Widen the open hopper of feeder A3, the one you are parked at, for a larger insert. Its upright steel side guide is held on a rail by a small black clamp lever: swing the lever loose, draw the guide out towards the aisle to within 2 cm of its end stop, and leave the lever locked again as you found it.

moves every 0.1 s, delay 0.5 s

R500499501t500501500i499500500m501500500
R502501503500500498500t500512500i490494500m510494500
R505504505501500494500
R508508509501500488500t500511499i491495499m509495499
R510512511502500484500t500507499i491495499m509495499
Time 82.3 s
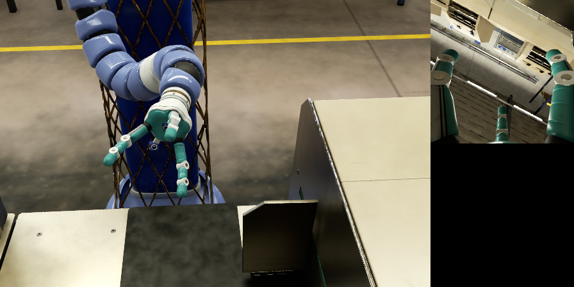C541 R472647407482507402598493482142t500418647i571541647m429541647e451680519

R512515513503501480500t500506500i490495500m510495500
R514518514503501479500t500505500i490494500m510494500
R515518515504501478500t500505500i489494500m511494500
R515518516504501477500t500507500i490494500m510494500
R514517517504502477500t500508500i490494500m510494500
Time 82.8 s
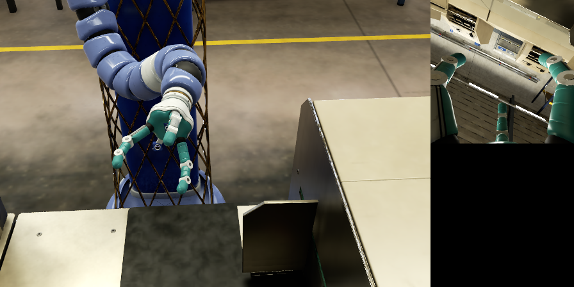C541 R473648408483509402598487482123t500430647i560535647m439535647e453681520

R515517517504502477500t500509500i490494500m510494500
R515517518504502477500t500509500i490494500m510494500
R514517518504501477500t500509500i490494500m510494500
R513517519505501477500t500510500i490494500m510494500
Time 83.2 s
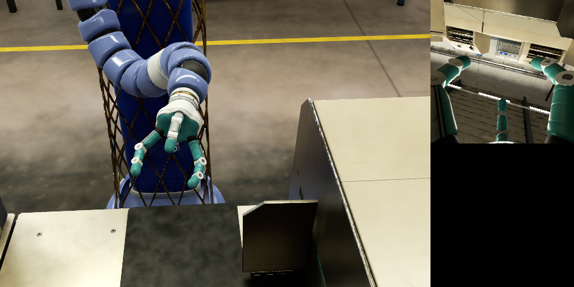C541 R478654412485516402592465480101t500438647i549528647m451528647e457682525

R513517520505501477500t500512500i491495500m509495500
R514517520505501477500t500512500i496497500m504497500
R515517520505501477500t500512500i497498500m503498500
R515517520505501478500t500501499i497498499m503498499
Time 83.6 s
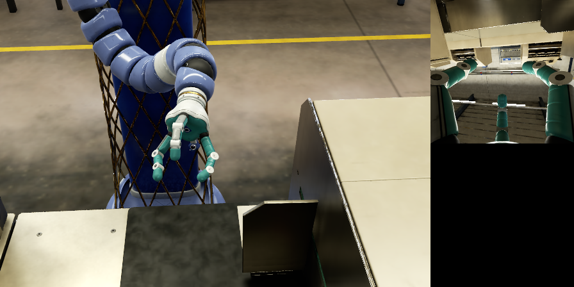C541 R483660418489523403579443477076t500448646i537521647m463521647e462682531

R515517521506501478500t500504498i491495497m510495497
R515517521506500478500t500502499i498499499m502499499
R515517520507500478500t500508499i494497498m506497498
R516518520507499478500t500511498i490495496m509495496
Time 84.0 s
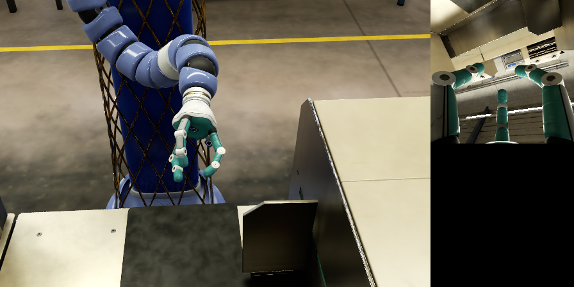C541 R487667424495531405560425472051t500461647i527516647m473516647e464683538

R517520520508499478500t500502502i503502502m496502502
R518520520508499478500t500500501i500500501m499500501
R519520519509499478500t500496502i509505503m492505503
R521519518509498479500
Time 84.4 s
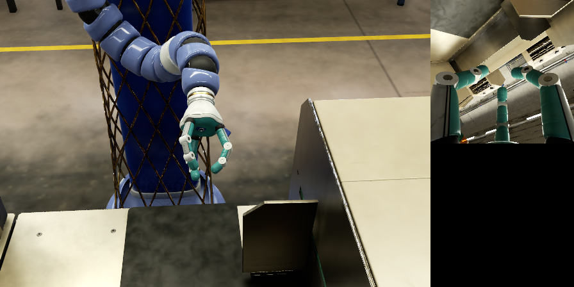C541 R493673430503537407538414467038t500467645i521512645m479512645e466683546

R523518516509497479500e504492517
R524519515510496479500
R528520514511496480500
R530520512512494481500
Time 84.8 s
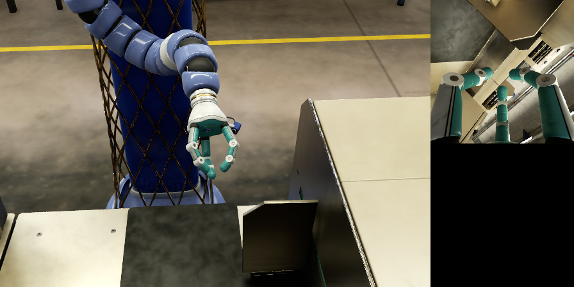C541 R500681438516544411513410458033t500473646i520512645m479512645e468682556

R533520511512493481500
R533521510513492482500
R534521510514491483500
R533519509514490484500
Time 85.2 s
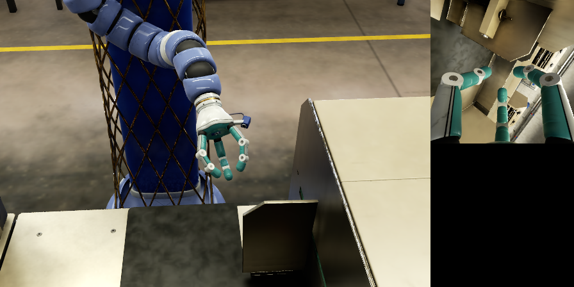C541 R507687442528547416495414450041t500471646i525515646m476514646e469680560

R532517509513489485500
R528515508511489488500
R521511507509491490500
R513505505507493493500
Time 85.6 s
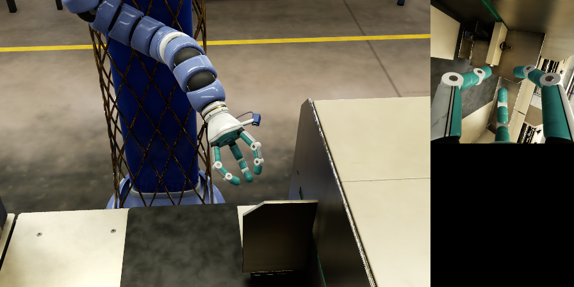C541 R518694446544550425480424438041t500471646i525515646m475514646e469679560

R507502503
hold
hold
hold
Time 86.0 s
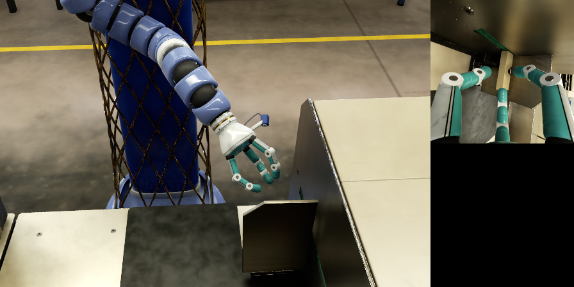C541 R529701449560551439476438425041t500471646i525515646m475515646e468679555

hold
hold
hold
R500499502
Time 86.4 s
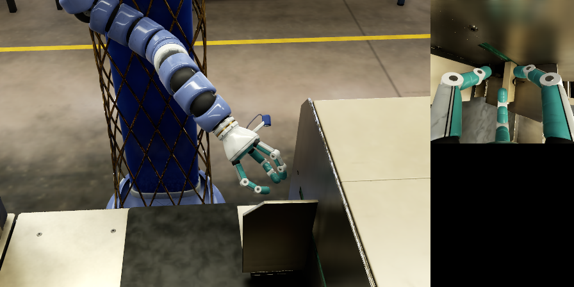C541 R533702450567550445476445420041t500471646i525515646m475515646e467679552

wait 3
R502506495
R504513488
R508522478
R510527473
R510529471
R510530475
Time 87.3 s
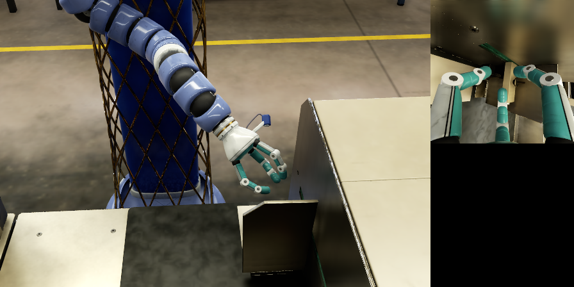C541 R533702450567550446477445420041t500471646i525515646m475515646e467679552

R508525480
R506518486
R504510493
hold
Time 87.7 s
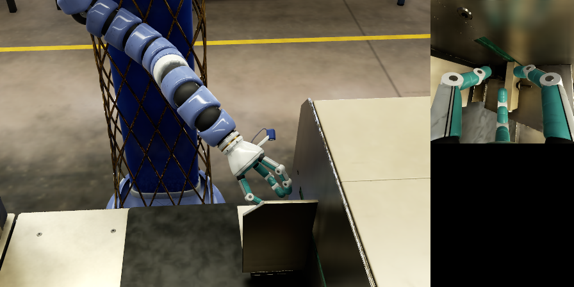C541 R536710443567550446477445420041t500471646i525515646m475515646e465681545

hold
hold
R500500501
hold
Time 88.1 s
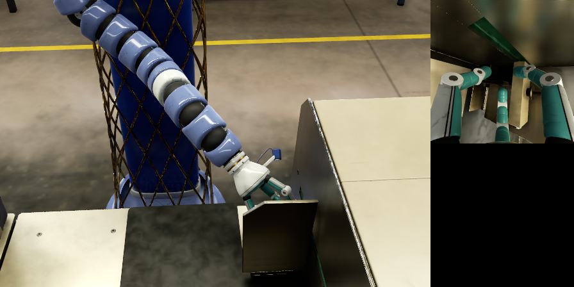C541 R539718436567550445477445420041t500471646i525515646m475515646e462685534

R500500500499500500500t500505500i497498500m503498500
R500499500498499501500
R499499500t500505500i496498500m503498500
Rt500505500i496498500m503498500
R499499500t500505500m503498500
Rt500505500i497498500m503498500
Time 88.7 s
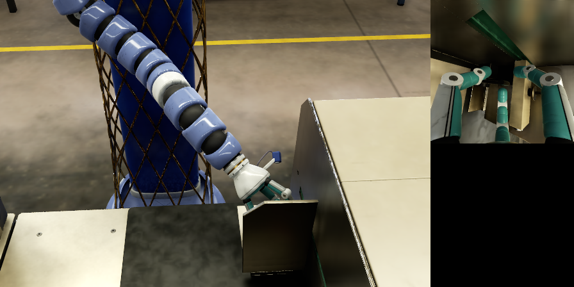C541 R539718435567550445477445420040t500472647i525514646m476514646e462685534

R499498499500501500500t500505500i496498500m504498500
Rt500505500m504498500
R500498499501501499500t500505500i496498500m504498500
Rt500505500i496498500m504498500
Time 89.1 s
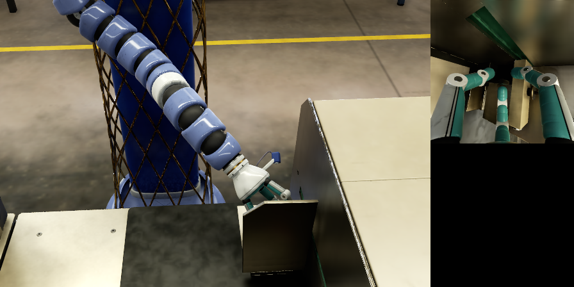C541 R538718435567550445478443421030t500478647i521512646m479512646e462685534

Rt500505500i496498500m504498500
Rt500499500i496497500m504498500
R499500502498499501500t500499499i496497500m504497500
R499501505496497503500i496497500m504497500
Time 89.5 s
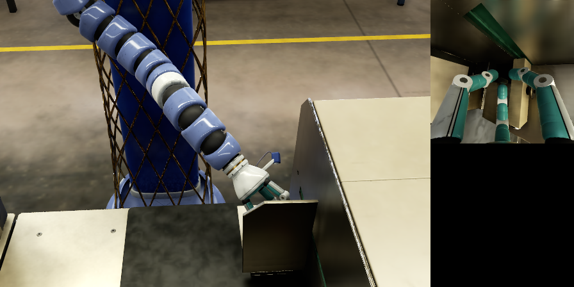C541 R538718434567550445477443421020t500485647i517510646m483510646e462685533

R500502508493494506500i496498500m504497500
R500503511490492509500i499500500m504498500
R500505513487491510500t500502499i496497497m504497497
R500507514485490511500t500507497i490494494m510493493
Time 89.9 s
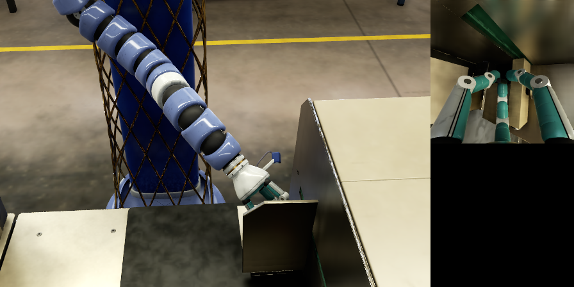C541 R538718434567550445476444421012t500487647i513508646m488508646e462685533

R500508515484489512500t500511495i484491490m515490489
R500509515483488513500t500510495i484492490m515490490
R500509515483488514500i486493491
R499510513483488514500
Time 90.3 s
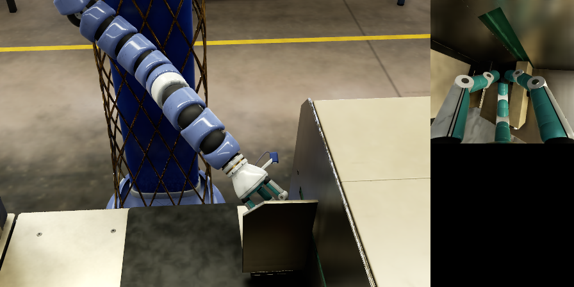C541 R538719437567550445486436424010t500486646i511507647m490507648e462686535

R499509511484489513500i487494492
R499509509485489512500
R499508508487491510500
R499507507491493507500
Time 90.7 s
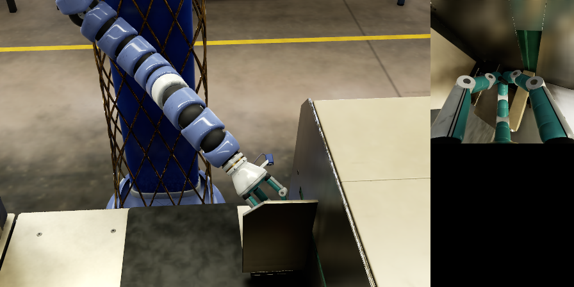C541 R538723442567550445508422439003t500490645i508503645m492506646e460692540

R499505505494496504500
hold
R499501502i489495493m512488491
hold
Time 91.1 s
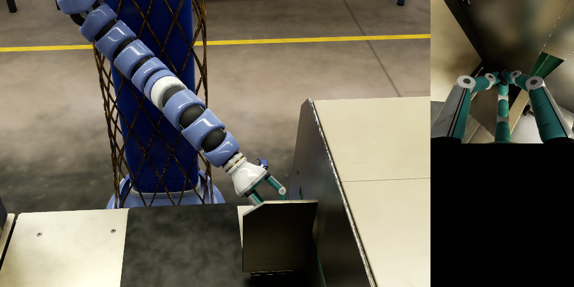C541 R538726445567550445525415453002t500490645i507503645m492506645e458695541

Ri490495494m509487492
R498498501500500500500
Rt500506497i493496496m508491494
R499498500501501499500t500502499i497499499m503496498
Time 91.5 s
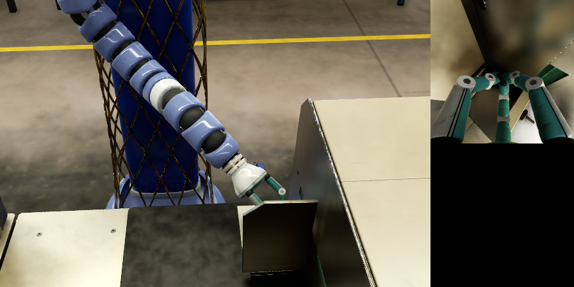C541 R538728446567550445532414460001t500490644i506503644m494507645e457698542

R497497499502502498500t500499500i501501500m499501500
R491490499502501499500t500497500i503502500m497501500
R482483499t500495500i504502500m496502500
R470474499500499500500t500482501i516510500m483508501
R461470499t500477500i520512499m481508501
R457467496501498499500t500485501i517510501
R456467491502497499500i508505501
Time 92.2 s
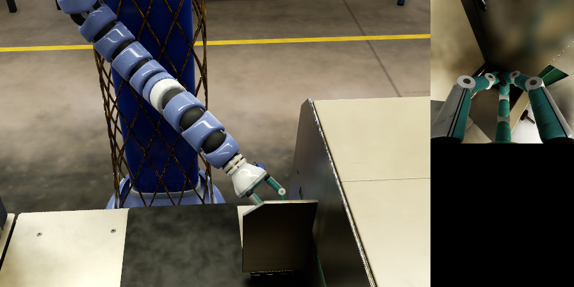C541 R538728446567550445531414459004t500489645i507504645m493508646e457697542

R459466481503495499500t500501501i501500501
R463468471504493499500m498500500
R469469460505492499500
R474473454506490499500
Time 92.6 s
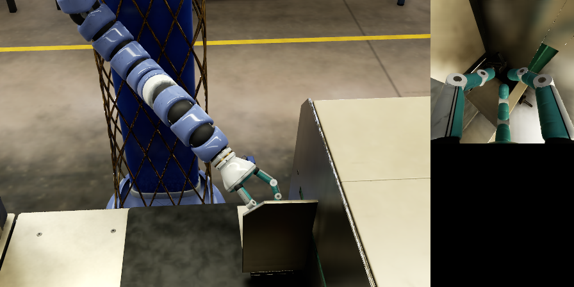C541 R529721446567550446531414459033t500473646i520512646m481513646e453697543

R482475453506490499500
R488475453507490499500
R504478463507490499500
R520479473506490499500
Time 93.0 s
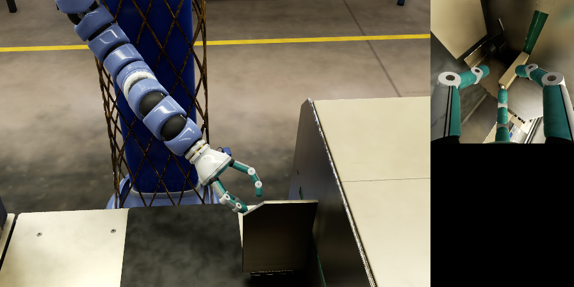C541 R516710441570551450532415458048t500468647i528516647m473516646e445694536

R530485486505492500500
R531488494504494500500
R522492498
R512496500501498500500
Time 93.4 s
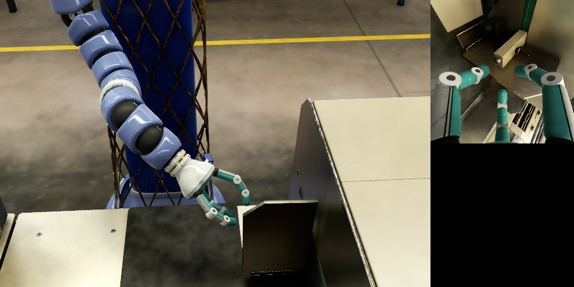C541 R509703426576553462535418456048t500468647i528516647m472516646e437686513

hold
hold
hold
R501499501
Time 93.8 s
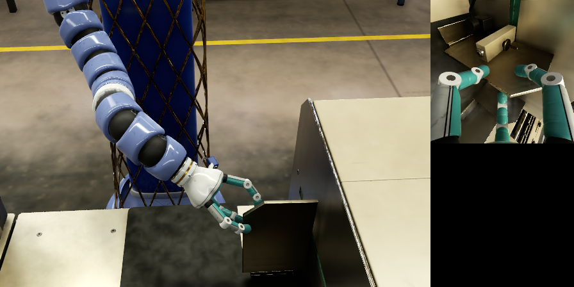C541 R517697419580555474539420454048t500468647i528516647m472516646e438675497

hold
hold
R501499501
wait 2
R502499501499499500500t500505500i495498500m504498500
R502499501498499500500
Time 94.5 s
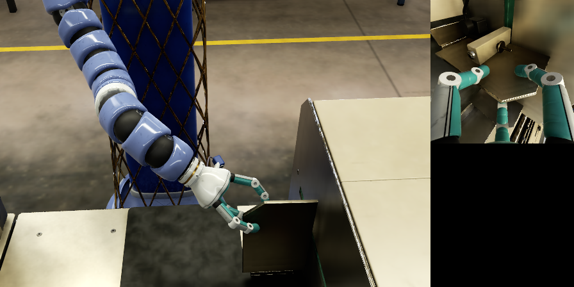C541 R519696418580555475540421454048t500468647i528516647m472516646e439674496

R502500501t500505500i495498500m504498500
Rt500505500i496497500m504498500
R501500502t500505500i496497500m504498500
R501499502501500500500t500505500i496497500m504498500
Rt500505500i495497500m504498500
R500499501501501500500t500505500i495497500m504498500
Rt500505500i495497500m504497500
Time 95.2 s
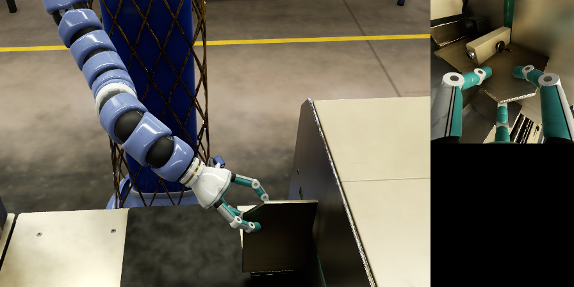C541 R520696418580554475540420456039t500473647i523514647m476514646e439674496

R500499502501501500500t500505500i495497500m504497500
Rt500505500i495497500m504497500
Rt500505500i495497500m499500500
R501500507t500505500i495497500m500500499
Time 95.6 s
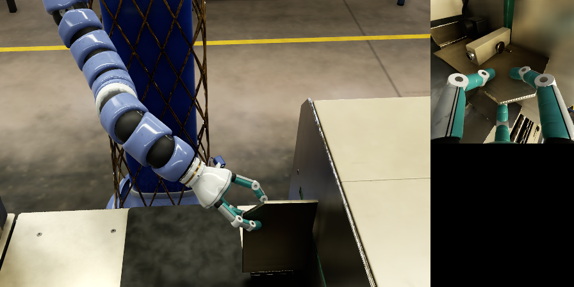C541 R520697419580554475540420455028t500479647i519511647m480512646e439674496

R500500514t500505500i495497500
R500500523t500505500i495497500
R500500530t500505500i495497500m503498499
R500499535t500502500i498499499
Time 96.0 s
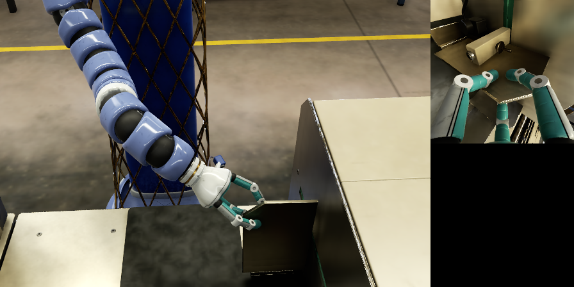C541 R520696419580555475540421454017t500485647i513507647m483510647e439674496

R501499538t500506496i491495494m515490494
R500501539t500514491i482489486m527485487
R499500537t500521485i474484476m537478477
R499500530t500521486i474482476m534479477
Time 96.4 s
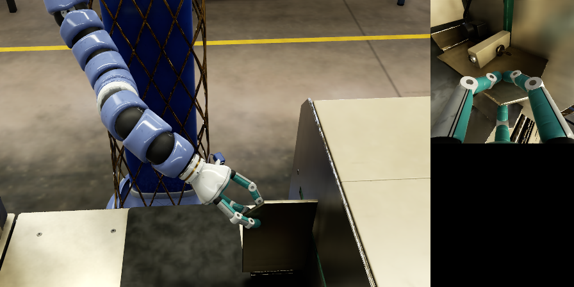C541 R519697422580555475540421454015t500491647i508504647m476515649e440676500

R499500523t500520486i474482476
R500500514m529483479
hold
R501500504
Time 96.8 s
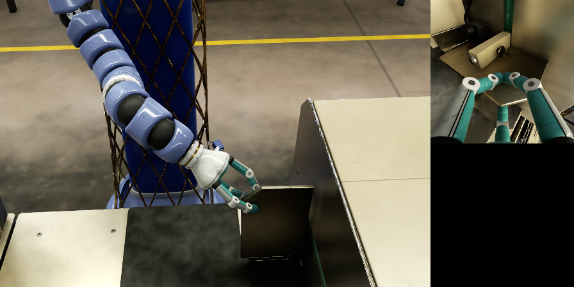C541 R519697433580555474540421454009t500494645i504505646m477514648e442680511

hold
hold
hold
hold
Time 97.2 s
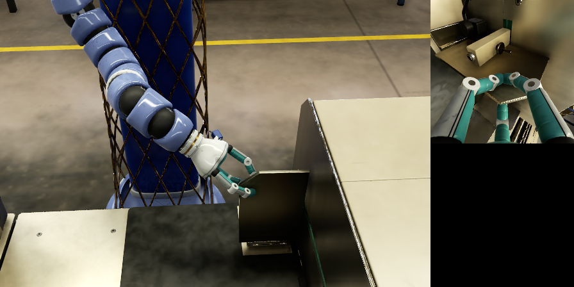C541 R519697441580554475540421454004t500496644i504504646m482510647e443683518

R501499501499500500500t500516489i477485480m526485482
R500500500498499501500t500499497i494495493m513492492
R491502499498501501500t500483501i516507500m496502499
R480504500498504500500t500477502i523512501m490506500
R469509508497508500500m487506501
R466514518495510501500t500486501e491521543
R480519532494510501500m496502501
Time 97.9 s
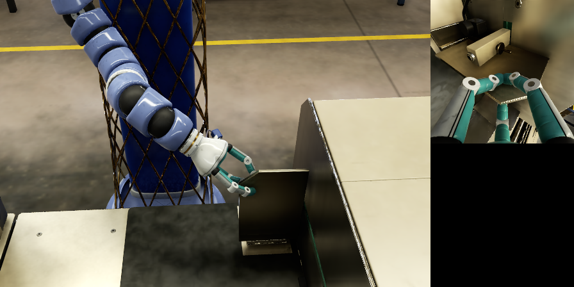C541 R518697442580554475540420454004t500495645i504504646m482510646e443683518

R499521543493510501500
R514524550493510501500m501500500
R523525551493511501500
R529528547494510501500
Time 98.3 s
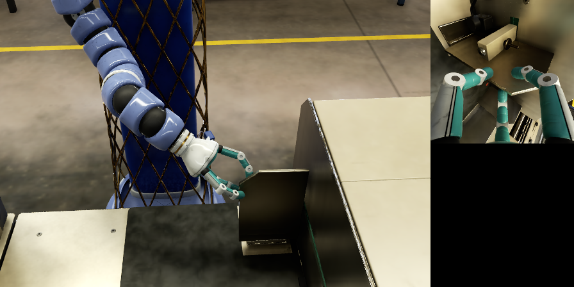C541 R510699443578554468537419455044t500472646i525515646m472516647e440687525

R534529538494508501500
R540533526496506501500
R544535516497504501500
R544533509498503500500
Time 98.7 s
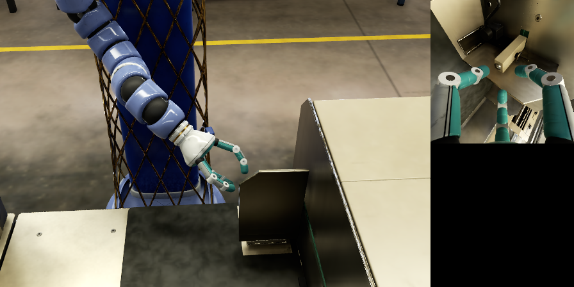C541 R511707458573552456534416457048t500468646i527516646m472517647e443695548

R541531506498502500500
R532523503498502500500
R525518502
R515509501
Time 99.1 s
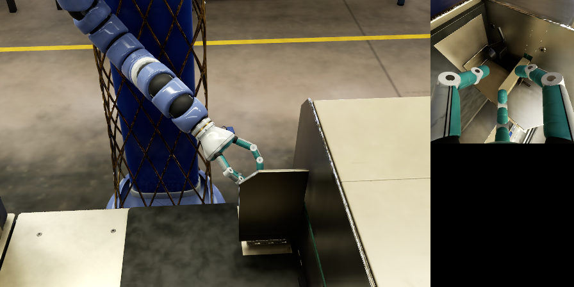C541 R522716467569551448532415458048t500468646i527516646m472517647e447699561

hold
hold
hold
hold
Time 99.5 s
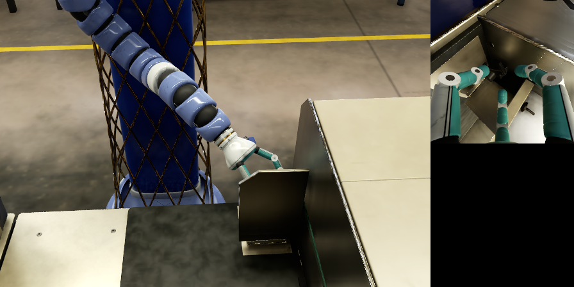C541 R534726468567550445531414459048t500468646i527516646m472517647e454701564

hold
hold
R499499500
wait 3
R501499500499499501500t500504500i496498500m505497500
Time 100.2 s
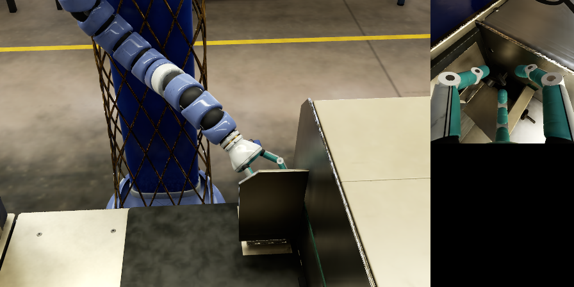C541 R537728468567550445531414459048t500468646i527516646m472517647e456701563

R501499500498499501500
R500498500t500504500i496498500
Rt500504500i496497500m505497499
R500498500500500500500t500504500i496497500m505497499
Rt500504500i496497500m504497500
R501499500501500500500t500504500i496498500m504498500
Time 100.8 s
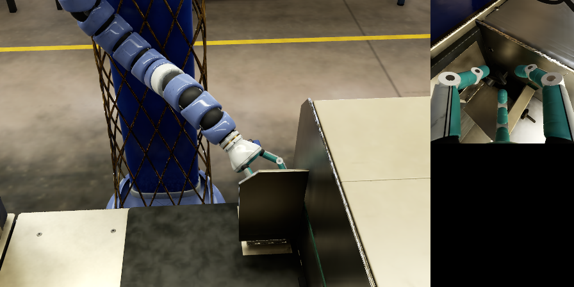C541 R537727468567550445531414459047t500469646i527516646m473516647e455701563

Rt500504500i496498500m503498500
R500499501501501499500t500504500i496498500m504498500
R500499501t500504500i496498500m504498500
Rt500504500i496498500m504498500
